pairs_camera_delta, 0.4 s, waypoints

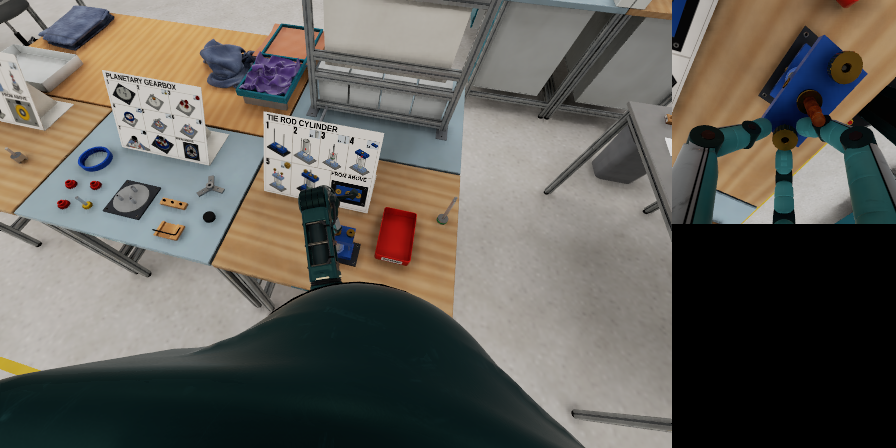R -37 5 871, 0 49 87, -15 86 -49, 30, tips 0 -23 151, 20 12 152, -20 11 152. Base. Camera 1720, 0 -50 -87

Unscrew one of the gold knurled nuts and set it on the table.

position x=+0 y=+2 z=+0 rotation rx=+0.0 ry=+3.0 rz=+5.2 grip=+12 thumb thumb_x=+0 thumb_y=-6 thumb_z=+1 index index_x=+6 index_y=+3 index_z=+0 middle middle_x=-5 middle_y=+3 middle_z=+1
